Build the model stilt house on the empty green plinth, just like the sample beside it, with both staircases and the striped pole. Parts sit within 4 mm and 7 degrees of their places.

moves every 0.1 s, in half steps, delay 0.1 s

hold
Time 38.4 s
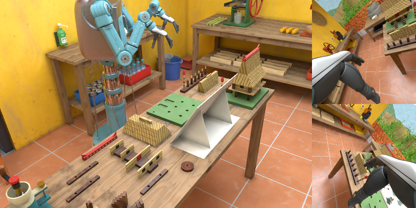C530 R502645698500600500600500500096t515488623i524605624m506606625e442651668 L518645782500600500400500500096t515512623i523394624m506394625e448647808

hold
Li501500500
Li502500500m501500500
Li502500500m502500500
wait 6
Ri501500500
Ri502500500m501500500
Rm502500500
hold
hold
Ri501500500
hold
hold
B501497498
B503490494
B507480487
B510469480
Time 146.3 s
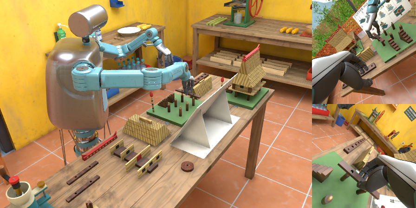C530 R539693626500600502558499581013t514531624i524559625m506559626e490632544 L507674688500600500413500549027t516474624i524432626m506432625e427661717

R500512500
R500512500
R500510498
R500510498
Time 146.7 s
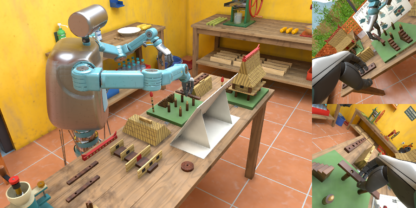C530 R539696626500600502558499581013t514531624i524559625m506559626e489633544 L507674688500600500413500549027t516474624i524432626m506432625e427661717

R502512498
R502512500
R500510502
R498506500
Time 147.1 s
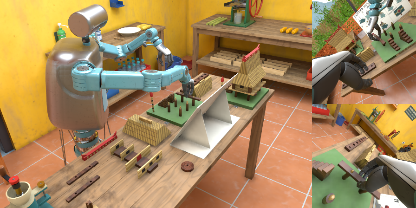C530 R539698626500600502558499581013t514531624i524559625m506559625e489634544 L507674688500600500413500549027t516474624i524432626m506432625e427661717

R498506498500498502500
hold
hold
hold
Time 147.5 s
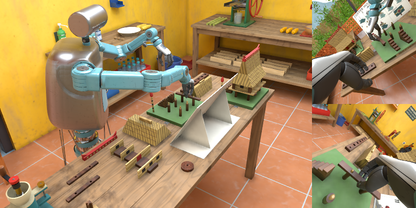C530 R539698626499600502558499582014t514530624i524560625m506559625e489635544 L507674688500600500413500549027t516474624i524432626m506432625e427661717

R500504500t500507498i499497499m500496498 L500500500
Rt501500500i500499500m500499500
Rt500499500i500501500m500501500
Rt500499500i500502500m500502500
R500502498t500499500i500503500m500503500
R500494498t500498500i500503500m500503500
R497472495t500494500i500507500m500508500
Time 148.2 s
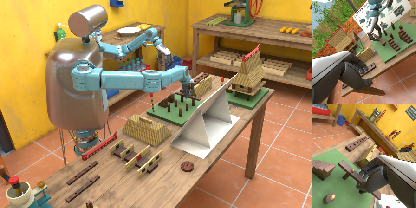C530 R539698625499600501558499582018t514529625i524562625m506562625e489635544 L507674688500600500413500549027t516474624i524432626m506432625e427661717

R490452486500496500500t501496500e505464474
R471456454500488500500
R450472424500478500500i500502500
R441486406500474500500
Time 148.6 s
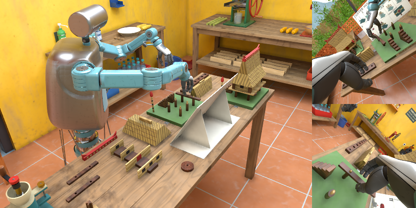C530 R535690619499600501553499585029t515524625i524568625m506569625e490629532 L507674688500600500413500549027t516474624i524432626m506432625e427661717

R440490404500472500500
R437490406500472502500
R435490407498472502500e465492400
R435492405498474502500e458492403
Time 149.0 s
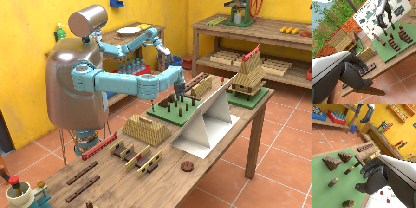C530 R522688600500600501536499593030t515524625i524569625m506569625e484628509 L507674688500600500413500549027t516474624i524432626m506432625e427661717

R436492403500474502500e450496404
R436494403500472502500e445502411
R435492405500472502500e439502418
R433494409498472502500e436502424
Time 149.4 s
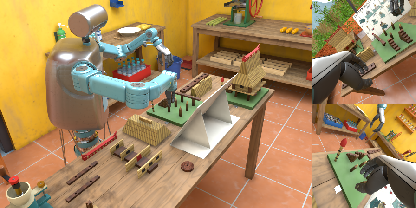C530 R509686580500600501517499598030t515524625i524569625m506569625e472627490 L507674688500600500413500549027t516474624i524432626m506432625e427661717

R430496411498472502500e433500429
R430500411500472502500
R428500410500472502500
R424500412500472502500
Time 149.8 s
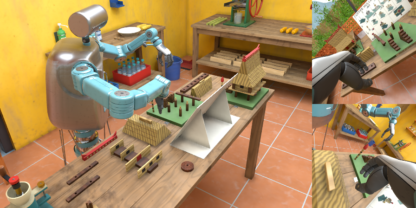C530 R494685562500600501498499600030t515524625i524569625m506569625e457628476 L507674688500600500413500549027t516474624i524432626m506432625e427661717

R420504415498472502500
R419506417498472502500
R421508419500472502500
R421512419500472502500
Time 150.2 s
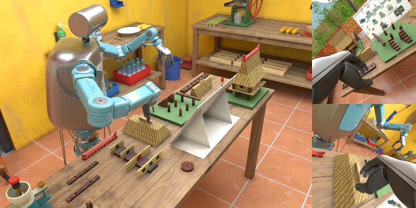C530 R478686544500600500479500598030t515524625i524569625m506569625e438628467 L507674688500600500413500549027t516474624i524432626m506432625e427661717

R419514419500472502500
R415514420498472502500
R414514422498472500500
R414516424500472502500e401490495
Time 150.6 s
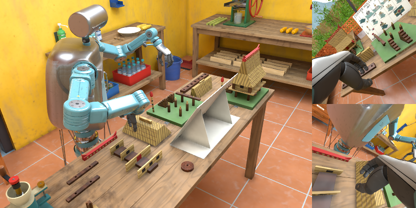C530 R460688528500600500460500592030t515524625i524569625m506569625e417625463 L507674688500600500413500549027t516474624i524432626m506432625e427661717

R412516426500472502500e402494503
R411518428500474502500
R409520427498474502500
R410522425498472502500
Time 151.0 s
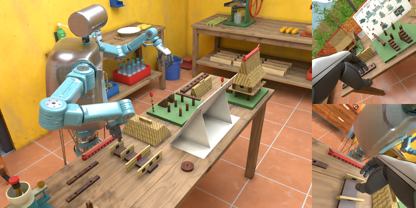C530 R442692513500600501444499583030t515524625i524569625m506569625e397623465 L507674688500600500413500549027t516474624i524432626m506432625e427661717

R412524426498472500500e418478526
R411524428498472502500e422482529
R411524429498474502500
R420526437500476502500
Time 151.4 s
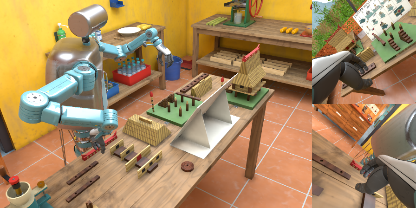C530 R424697498501600500429500570030t515524625i524569625m506569625e381618471 L507674688500600500413500549027t516474624i524432626m506432625e427661717

R432530447500478502500
R455534466498486502500
R478534484498494502500
R493522495
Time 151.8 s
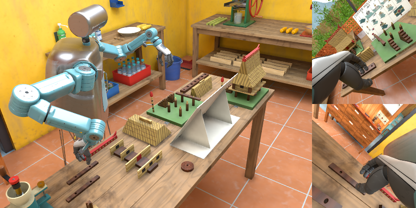C530 R412703489500600500421500561030t515524625i524569625m506569625e377616473 L507674688500600500413500549027t516474624i524432626m506432625e427661717

R498508498500498500500
hold
hold
hold
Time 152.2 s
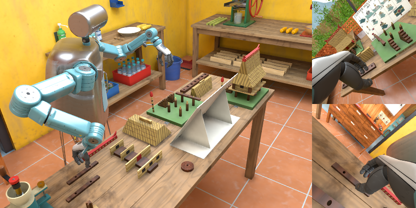C530 R411705489500600500420500560030t515524625i524569625m506569625e378616473 L507674688500600500413500549027t516474624i524432626m506432625e427661717

R502524502e507516493
R502546502t500504500i500498500m500497500e519524487
R502550502t500506500i500496500m500495500e523522486
R502538502t500506500m500495500e518516489
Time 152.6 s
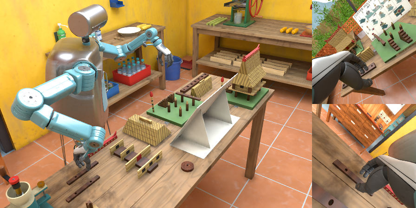C530 R412712489500600500420500560024t515527625i524567625m506567626e381620471 L507674688500600500413500549027t516474624i524432626m506432625e427661717

R500520502498500500500t500505500i500496500m500495500
Rt500504500i500496500m500495500
Rt500505500i500496500m500495500
Rt500506500i500496501m500495500
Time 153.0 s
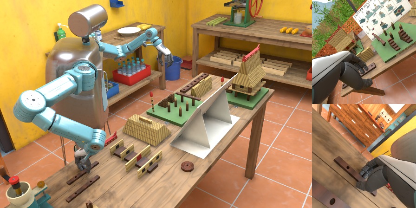C530 R412714489500600499420501560017t515530625i524562625m506561626e382620471 L507674688500600500413500549027t516474624i524432626m506432625e427661717

Rt500502499i500496500m500500499
R500508500i500494500m500500499
Rt500508498i500498499m500497499
Rt500515497i499497499m500494499
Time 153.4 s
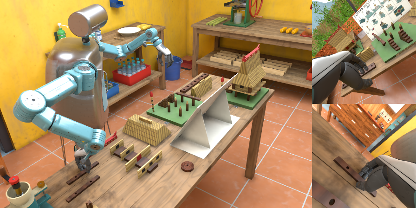C530 R412714490500600499420500560015t515529625i524559626m506560625e382620470 L507674688500600500413500549027t516474624i524432626m506432625e427661717

Rt501519495i499495498m500493498
R502492500i499493498
R504464503502502500500m499493497
R518436515502508500500t501516495
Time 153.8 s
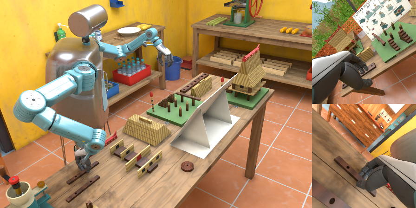C530 R412711490500600499420501560013t515532625i524560626m507560626e381619471 L507674688500600500413500549027t516474624i524432626m506432625e427661717

R538426535500516500500e491492506
R558436553500524500500e509506495
R571456569500530500500e533520484
R578468579502532500500e551524474
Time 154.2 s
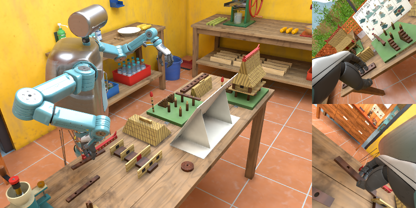C530 R423698500500600499431501572013t516532625i524560626m506560626e382619470 L507674688500600500413500549027t516474624i524432626m506432625e427661717

R581474579502534500500e562524472
R581474579502534500500e570520474
R581474579500534500500e575518477
R581476581500534498500e578518481
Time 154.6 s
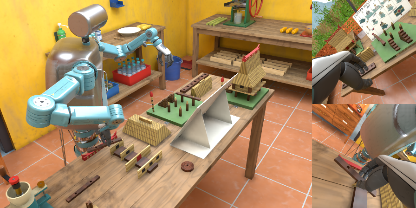C530 R440693516499600499450501586013t516532625i524560626m506560626e397624465 L507674688500600500413500549027t516474624i524432626m506432625e427661717

R579478581502536498500e583516488
R577478583502536498500i498493497m500492496
R577476583502534498500
R577476581502534498500
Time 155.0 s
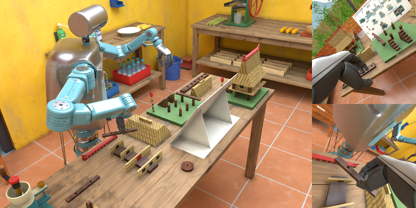C530 R456688533500600499472501596013t516532625i524560625m506559625e416626463 L507674688500600501413500549027t516474624i524432626m506432625e427661717

R580478579502534498500
R582478577502534498500
R582476577500534498500
R580476579500534500500
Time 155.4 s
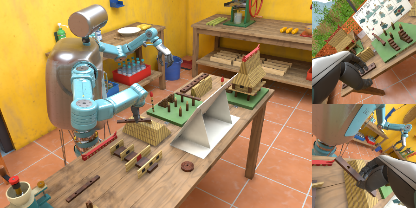C530 R473684548499600499496501600013t516532625i524560625m506559625e437627466 L507674688500600501413500549027t516474624i524432626m506432625e427661717

R581476581502536498500e598490542
R583476582502536498500e593486547
R581476579500534498500
R580476577500534498500
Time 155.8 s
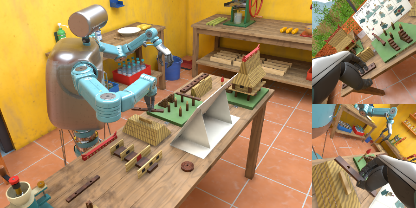C530 R489679565499600499520501598013t516532625i524560625m506559625e457625476 L507673688500600501413500549027t516474624i524432626m506432625e427661717

R582476577500534498500
R583476580500534498500
R581480581500534498500e570482577
R579496581503534496500e563488582
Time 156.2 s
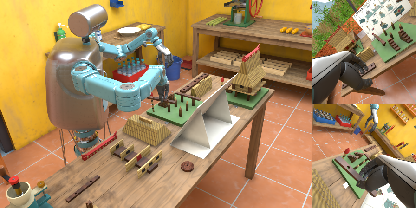C530 R506675581499600499543501590013t516532625i524560625m506559625e473622491 L507674688500600501413500549027t516474624i524432626m506432625e427661717

R578520577503534496500e555502581
R565550560500528498500
R544574538500518498500
R523578518
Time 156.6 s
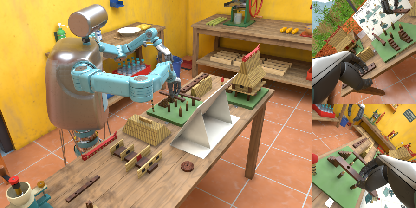C530 R519683594499600500559501581013t516532625i524560625m506559625e482626505 L507674688500600500413500549027t516474624i524432626m506432625e427661717

R509562506500504498500
R504538503
hold
R500504500
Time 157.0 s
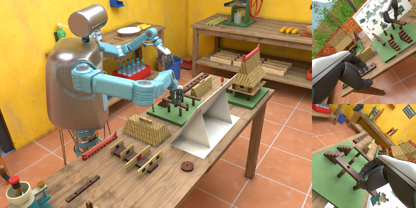C530 R520692595500600500561500579013t516532625i524560625m506559625e483630507 L507674688500600500413500549027t516474624i524432626m506432625e427661717

hold
Rt501515496m499491496
hold
R500500500500496500500
R502500502500494498500
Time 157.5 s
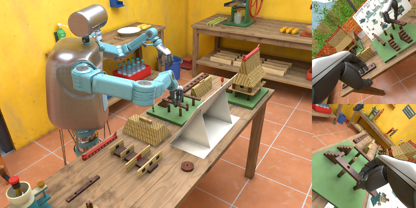C530 R520692595500600500560500580013t515532625i523560625m506559625e483631507 L507674688500600500413500549027t516474624i524432626m506432625e427661717

R501500504500492498500
hold
R500504502500496500500
R500508502
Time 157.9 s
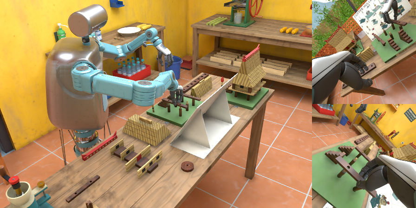C530 R520692595501600500557500582013t515531625i523560625m506559625e483631508 L507674688500600500413500549027t516474624i524432626m506432625e427661717

R500512502
R500512500
R498510500
R498510500
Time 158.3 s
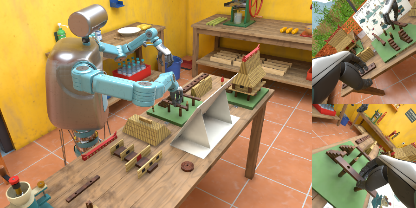C530 R520695595501600500556500583013t515531625i523560625m506559625e483632508 L507674688500600500413500549027t516474624i524432626m506432625e427661717

R500510500
R500512500e502498502
R500512500
R500510500
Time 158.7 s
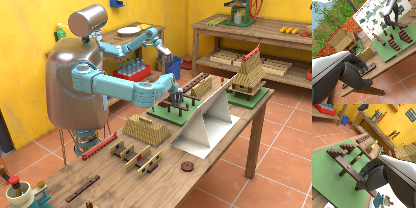C530 R520697595501600500556500583013t515531625i523560625m506559625e483632508 L507674688500600500413500549027t516474624i524432626m506432625e427661717

R500508500
Rt500516496i499494499m500491496
hold
hold
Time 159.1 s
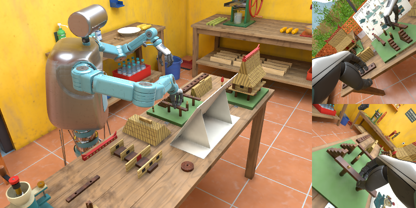C530 R520698595501600500556499583013t515532625i523560626m506559625e483633508 L507674688500600500413500549027t516474624i524432626m506432625e427661717

hold
Rt500508498i500497499m500495498
R498504498t500500499i500500499m499500500
Rt500499500i500501500m500501500
R500504500t500499500i500502500m500502500
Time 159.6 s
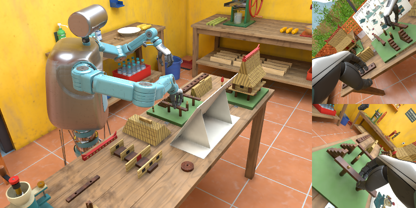C530 R520698595501600500556500583016t515530625i524561625m506560625e483633508 L507674688500600500413500549027t516474624i524432626m506432625e427661717

Rt500499500i500503500m500502500
R500496500t500498500i500503500m500503500
R495474493500498500500t500493499i500507500m500508500
R487450483500496500500t500494499
